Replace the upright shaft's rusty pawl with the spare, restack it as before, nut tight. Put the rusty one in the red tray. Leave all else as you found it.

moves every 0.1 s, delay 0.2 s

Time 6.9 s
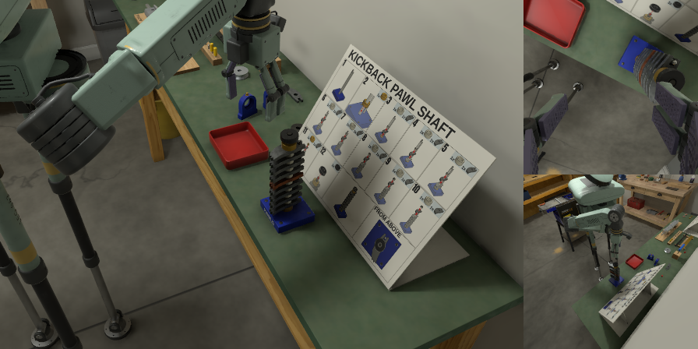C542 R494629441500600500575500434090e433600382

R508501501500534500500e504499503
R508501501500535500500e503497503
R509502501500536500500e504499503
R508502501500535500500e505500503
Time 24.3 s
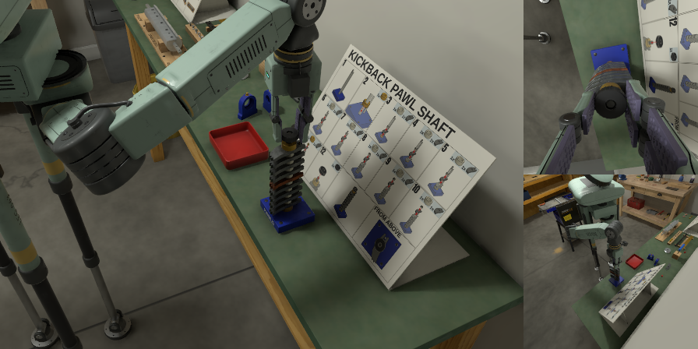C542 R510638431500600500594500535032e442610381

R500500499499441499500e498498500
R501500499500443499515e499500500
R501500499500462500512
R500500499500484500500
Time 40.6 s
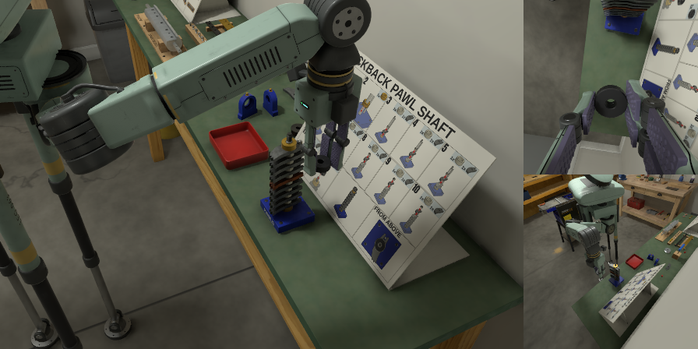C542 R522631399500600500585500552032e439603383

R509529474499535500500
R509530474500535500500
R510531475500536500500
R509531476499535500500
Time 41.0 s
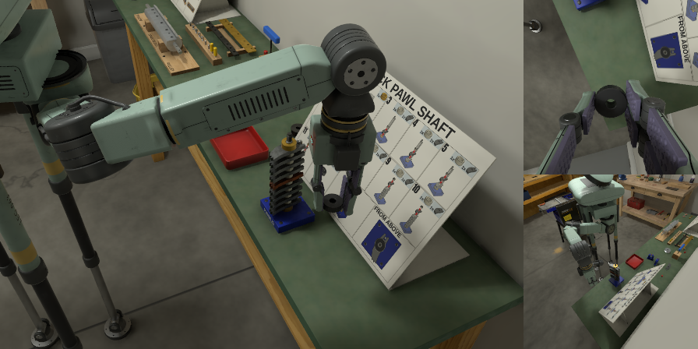C542 R526641387500600500600500502032e439606382

R509531475499536500500
R509531475500535499500
R509531477500535499500
R508533480499533500500
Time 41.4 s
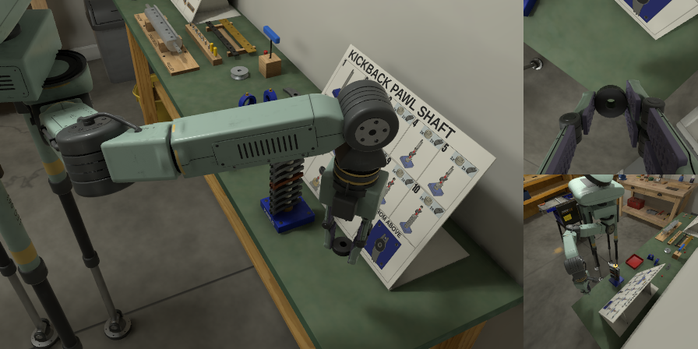C542 R530655376499600500587501450032e442611381

R506538485499523500500
R504543490500511499500
R501542495
R500536498
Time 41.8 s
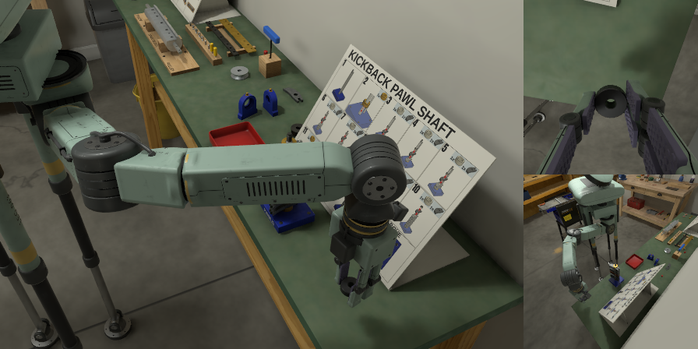C542 R534670368499600500556501417032e445618380

R500526500
R500518500
R500508500
R500502500500500500515
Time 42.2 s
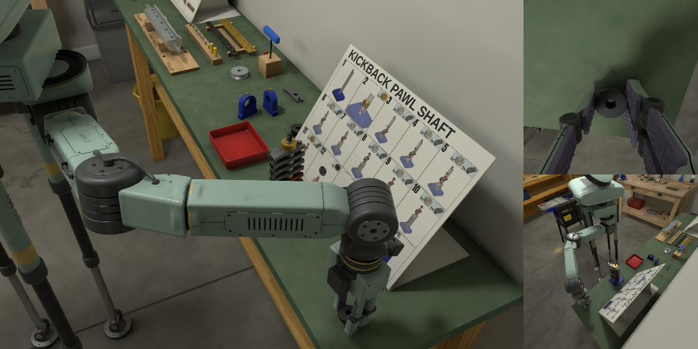C542 R534686366500600500554500416032e444626377

R500501501500500500512
hold
hold
hold
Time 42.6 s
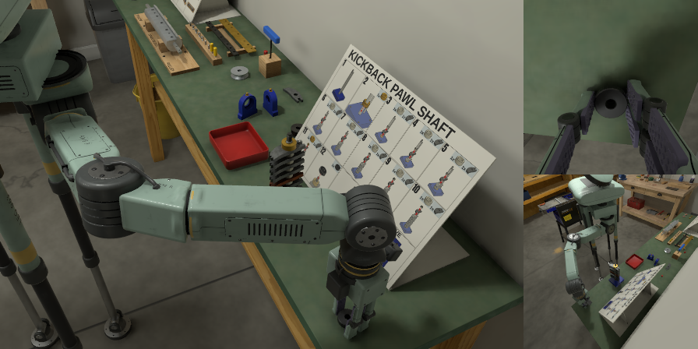C542 R534688366500600500554500416037e444627377

hold
R500489500
R500478500
R500465502
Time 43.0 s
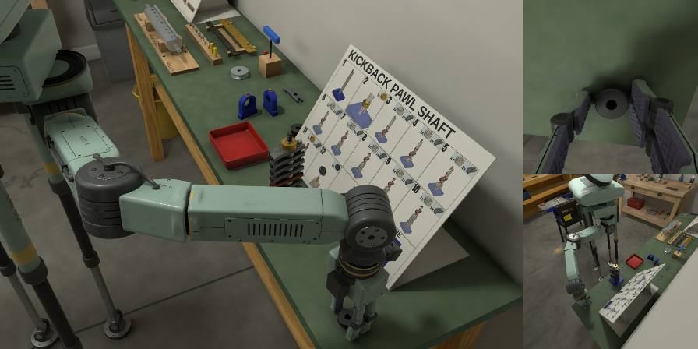C542 R534688367500600501554500416044e444627377

R498456504
R496450511
R493452519
R490454527501500499500
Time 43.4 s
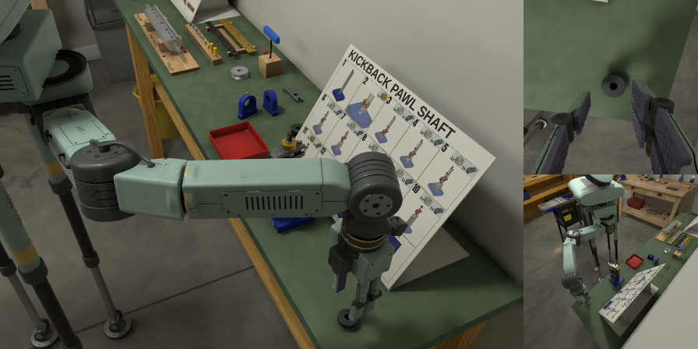C542 R533671368501600500553500416044e444620378

R488458532501500498500e485473503
R487461534501500498500
R487462536502500499500
R487462536502500499500e493489502
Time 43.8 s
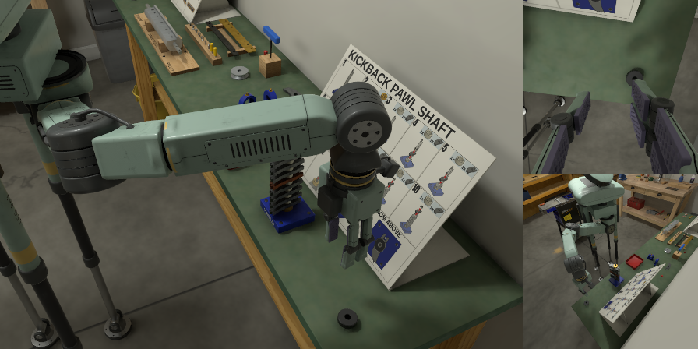C542 R529652380503600501554499416044e439609380

R487464537502500499500e495494501
R485471541e498499500
R483478545501500500500e497498500
R482488549501500500500e499502498
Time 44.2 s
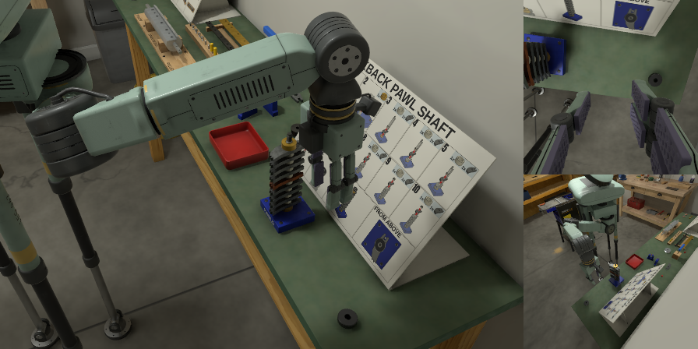C542 R523636396505600503554499416044e434602381

R481495550e502506498
R481499550e503503500
R483502545
R487507535
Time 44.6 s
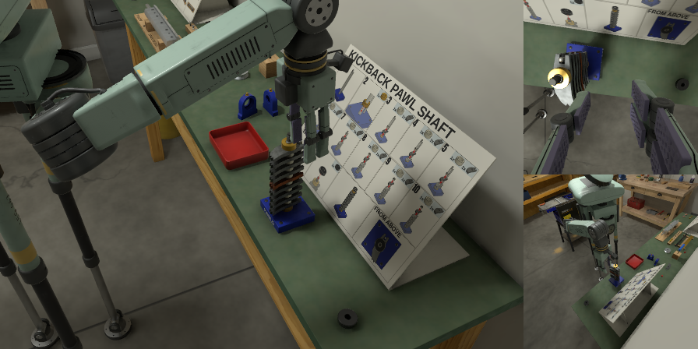C542 R515631417506600503554499416044e434603381

R492514523
R496522512
R499527504
R500524500
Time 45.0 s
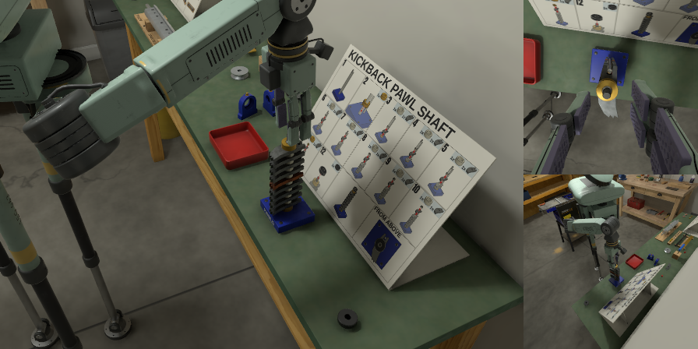C542 R510635430506600503554499416044e434602381

R500517500
R500508500
hold
hold
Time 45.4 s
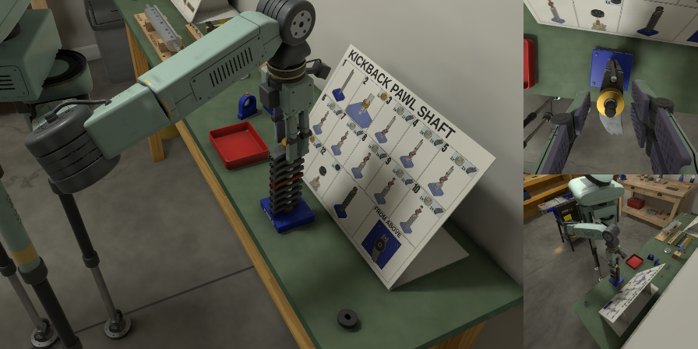C542 R510644431505600504554500416044e434606379

R500500500500500500481
hold
hold
hold
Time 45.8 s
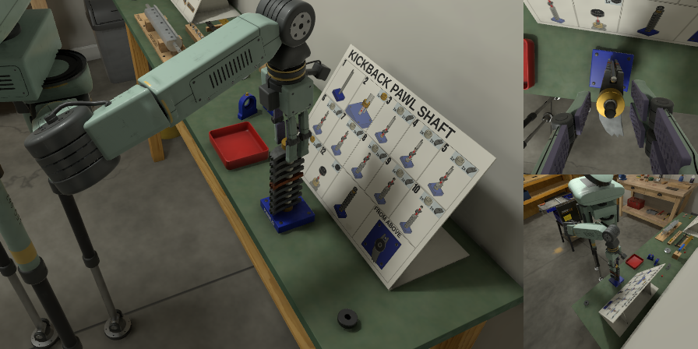C542 R510644431506600504554500416041e434607379

hold
R500500500
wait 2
R500491500499500501500
R500480500499500502500
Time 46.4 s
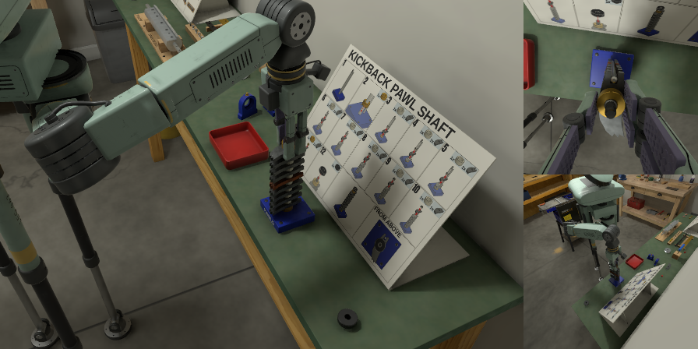C542 R510644431506600504554500416027e434607379

R500469500498500503500
R501464499498500503500
R504470492498500503500
R507482482
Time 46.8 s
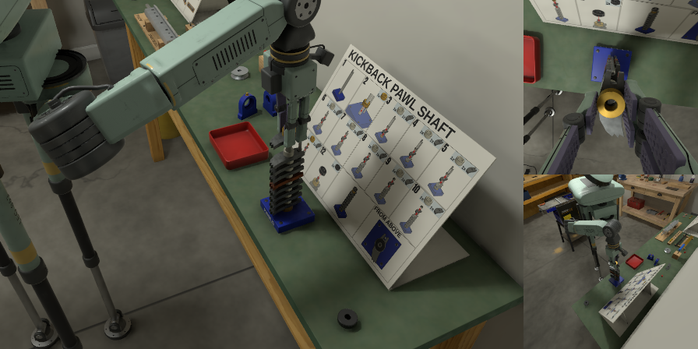C542 R510635431502600501554500416027e436603382

R511493469
R514499459
R516505454
R516512454
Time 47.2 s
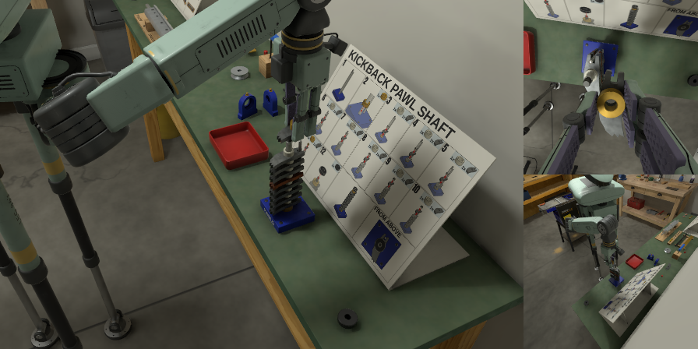C542 R513628421500600500553500416027e437599384

R514523458
R513532462
R512539467
R511543470
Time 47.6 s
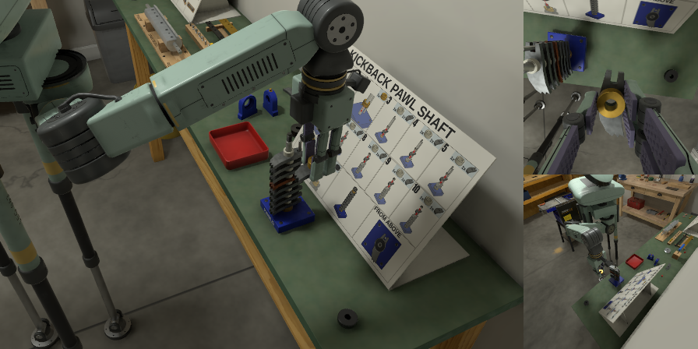C542 R520635402500600501553501416027e438605382

R510543472
R509543473
R508544475
R508546477
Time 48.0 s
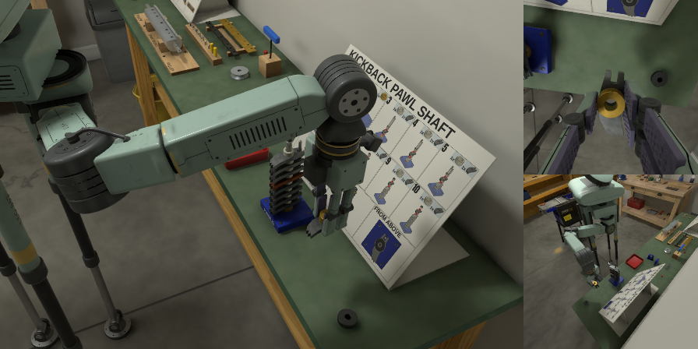C542 R525653389500600500554501416027e438614377

R506547485
R503549492
R501543497
R500533499
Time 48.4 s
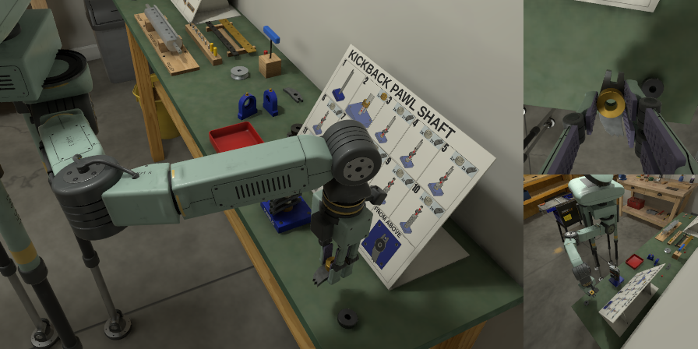C542 R528674381500600500554501416027e438624374

R500522500
R500515500
R500507500
R499503500500500500517
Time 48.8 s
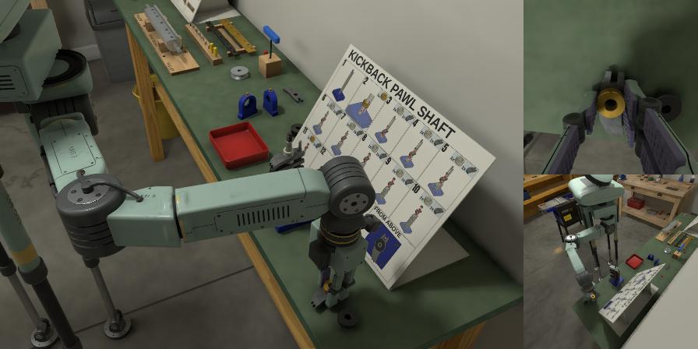C542 R528687380500600500554500416027e438632372

hold
R500501500
hold
hold
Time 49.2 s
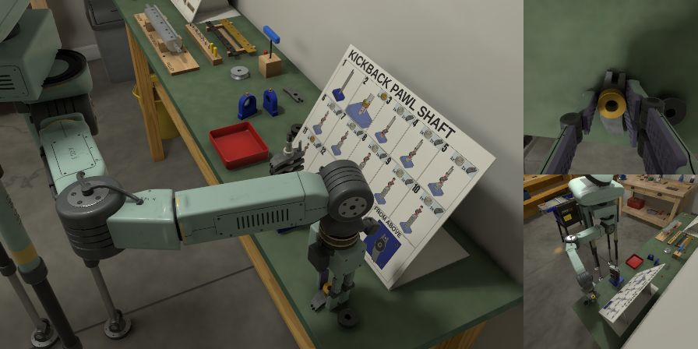C542 R528689380500600500554500416034e438633372

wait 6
R500501500
hold
hold
R500491500
R500480501
R500466501
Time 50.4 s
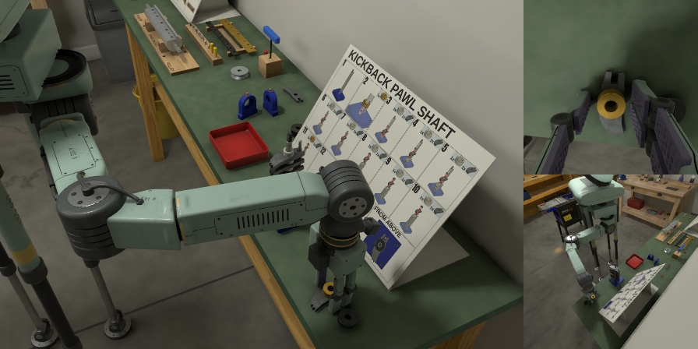C542 R528689380500600500554500416044e438633372

R499458503
R497452508
R495452513501500499500
R494454520
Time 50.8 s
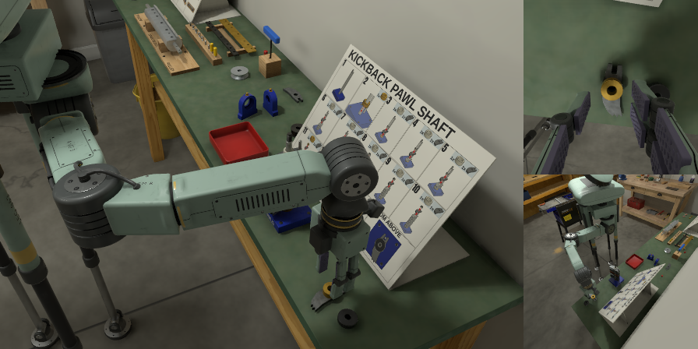C542 R528675381500600500554500416044e438626374

R492457525501500499500
R490457529501500499500
R490459529501500499500
R490461530501500499500
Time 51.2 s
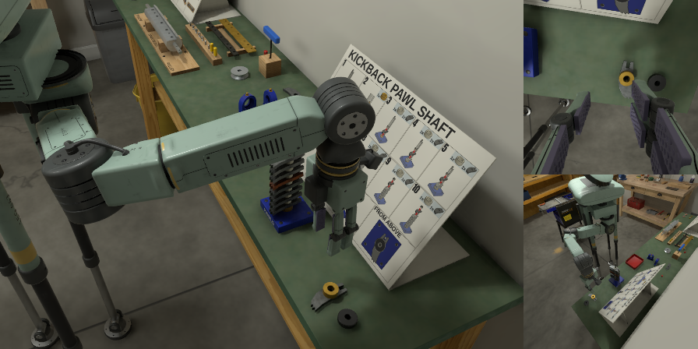C542 R525655389502600501554500416044e437616376

R489463533501500499500
R486469538501500499500
R485477542
R484488544501500500500
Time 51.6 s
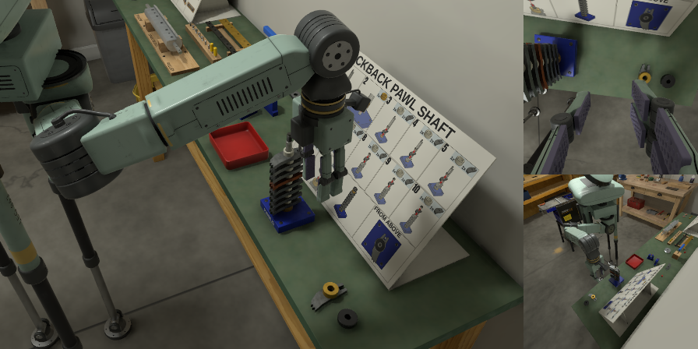C542 R520638402504600502553499415044e435607379

R484496546
R486501541
R489506532
R493517519
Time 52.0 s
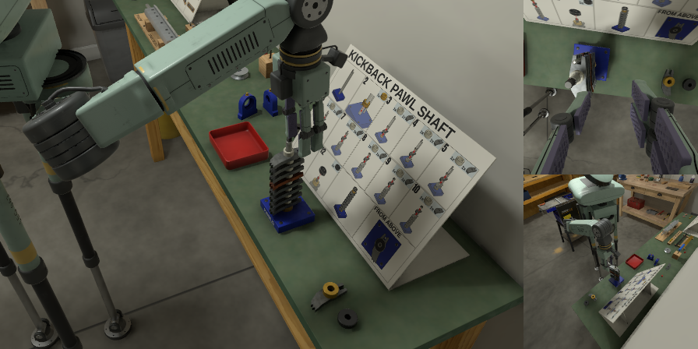C542 R513631421505600502553499416044e434602381

R497528509
R500532502
R500530500
R500523500
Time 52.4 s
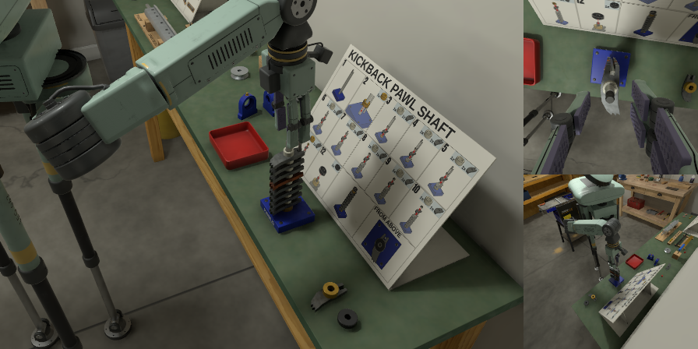C542 R510638431505600502554499416044e435603381

R500516500
R500508500
hold
hold
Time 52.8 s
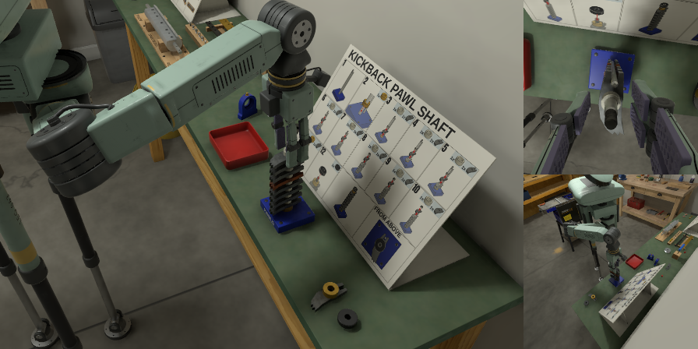C542 R510649431505600503553500415044e435608378

R500500500500500500481
hold
hold
hold
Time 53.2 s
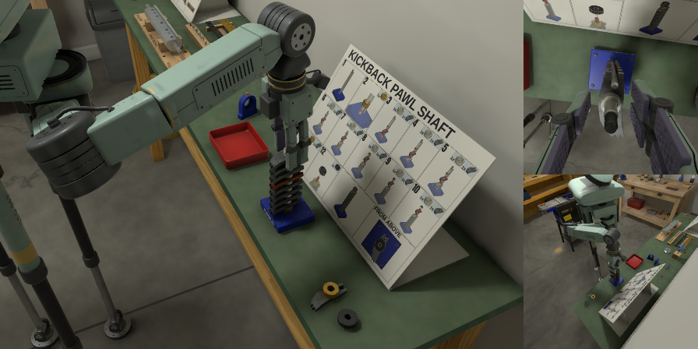C542 R510649431505600503553500415041e434608378

hold
hold
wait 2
R500490500500500501500
R500478500499500502500
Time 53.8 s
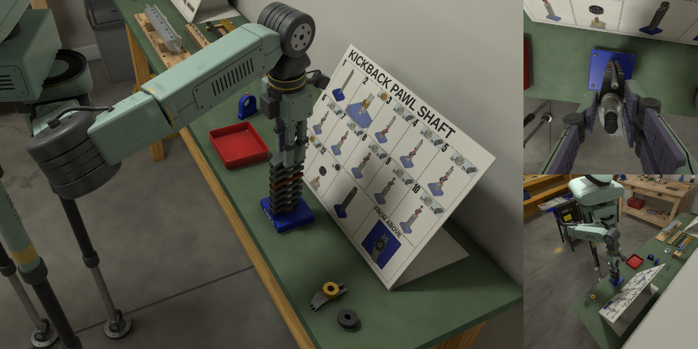C542 R510649431505600503553500415027e434608378

R500466500499500502500
R501459499498500502500
R502463496498500502500
R504472490499500502500
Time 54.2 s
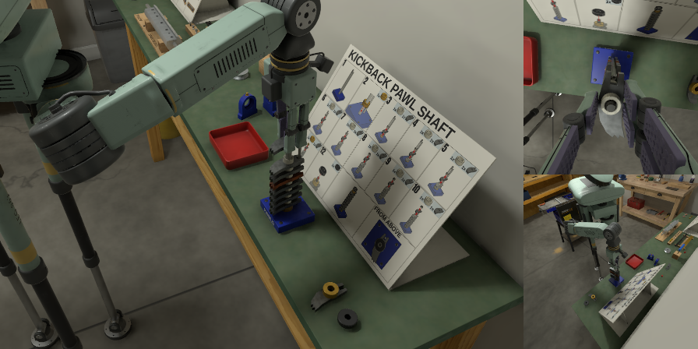C542 R510638431502600502553500415027e436604381

R508485476
R512496464
R515509456
R516521456
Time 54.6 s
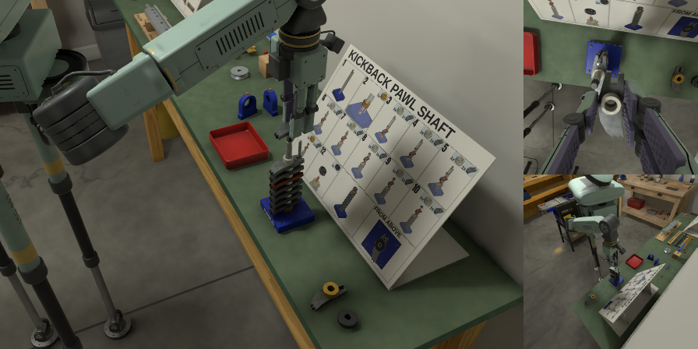C542 R512628424500600501553501415027e437599385

R513535462
R510545471
R508550476
R507551478
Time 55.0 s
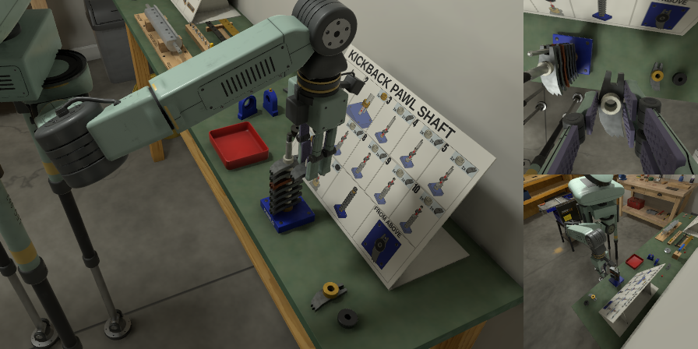C542 R518639406500600501553501415027e437606381

R507550480
R506551482
R505551488
R503553492
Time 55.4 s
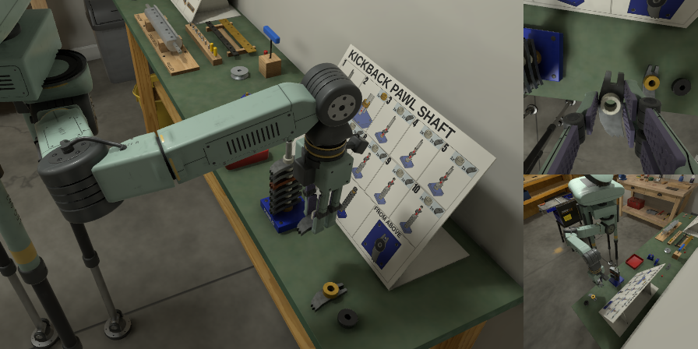C542 R522661397500600501553501415027e436617375

R501546497
R500537499
R499525500
R500516500
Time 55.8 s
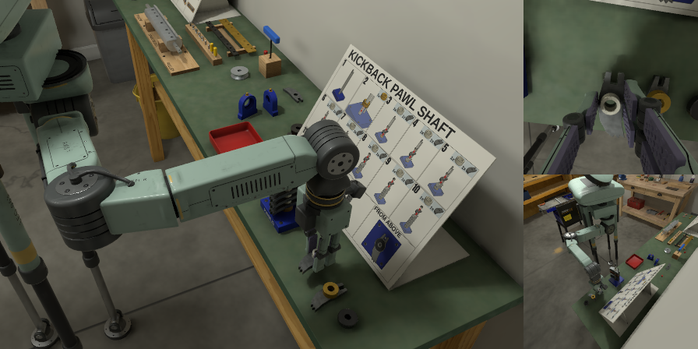C542 R523683394500600501553501416027e435628372

R500508500
R500502500500500500517
hold
R500501500
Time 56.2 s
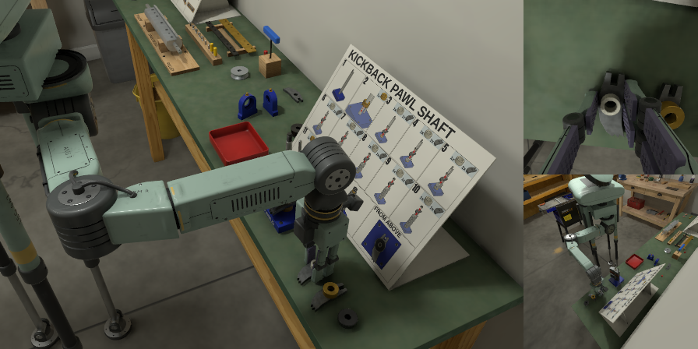C542 R523689394500600500553500415027e435631371

hold
hold
hold
hold
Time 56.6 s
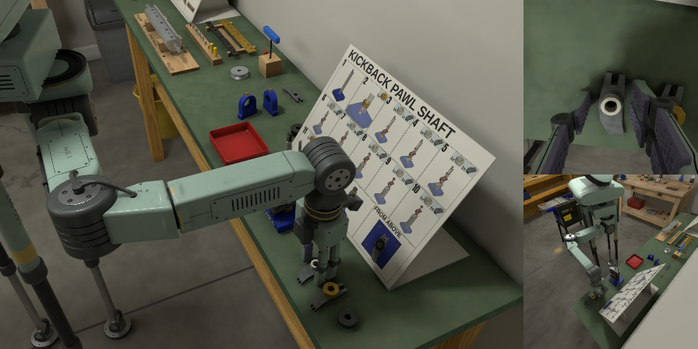C542 R523689395500600500553500415044e435631371

hold
R500491500
R500479500
R500464501
R499455502
R498449506
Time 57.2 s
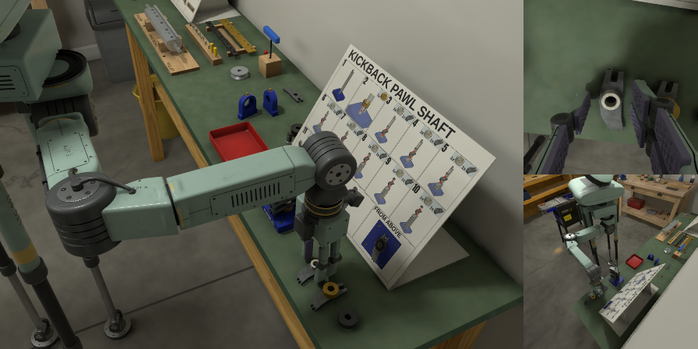C542 R523684394500600500553500415044e435629372

R496447511500500499500
R495450516
R493450520501500499500
R493451522502500499500
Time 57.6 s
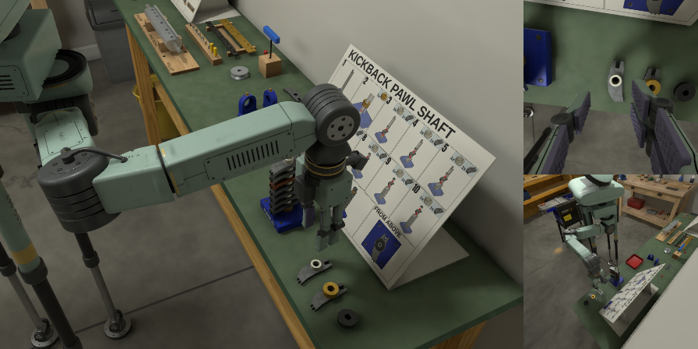C542 R522663397501600500553500415044e435619374

R492453524501500499500
R490459530501500499500
R488465537
R485479541
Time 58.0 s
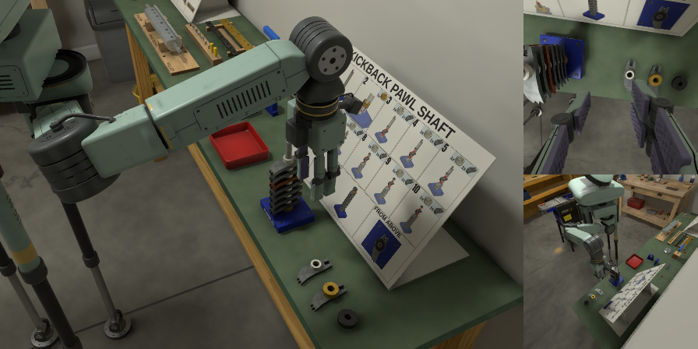C542 R518642406503600502553500415044e435608378

R484491545
R487504537501500500500
R491512526
R495525513
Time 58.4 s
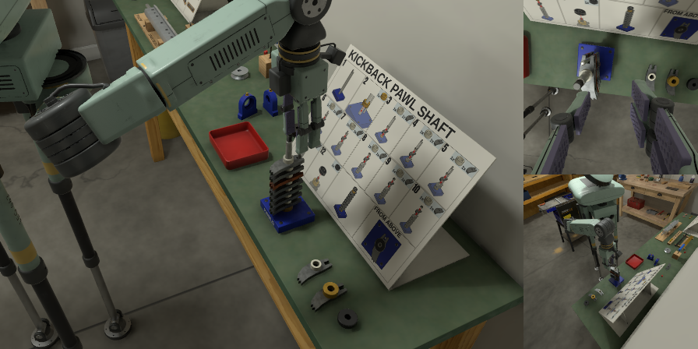C542 R512632424504600502553500415044e435601382

R499536504
R500538500
R500534500
R500525500
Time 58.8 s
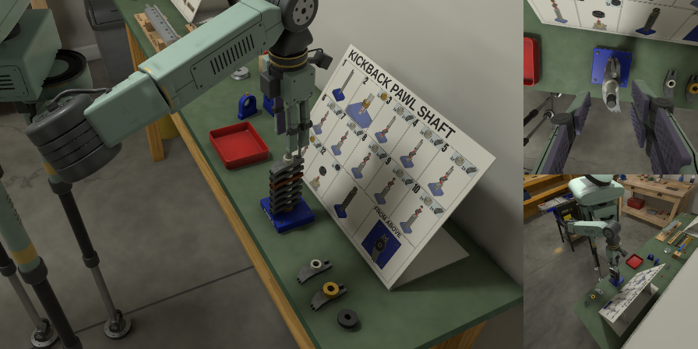C542 R510641431504600503553500415044e435604380

R500517500
R500508500
hold
hold
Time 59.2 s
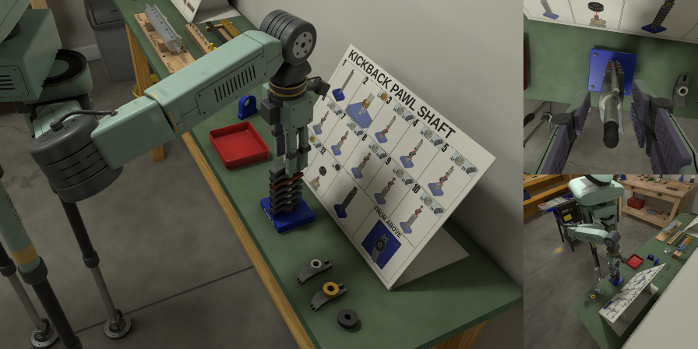C542 R510653431504600503553500415044e435610378

R500500500500500500481
hold
hold
hold
hold
